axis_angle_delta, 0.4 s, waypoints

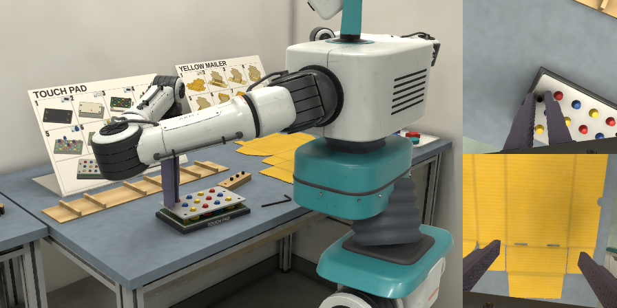R 332 -347 949, 0 0 -100, -97 23 0, 126. L 385 223 877, 1 -1 -100, 38 -93 1, 16. Base. Camera -446 1027 1354, 60 -74 -30, -78 -63 0

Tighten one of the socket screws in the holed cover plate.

left position: 0.0 0.0 0.0; rotation: 0.00 0.00 1.00 28.5
base: 0.0 0.0 0.0
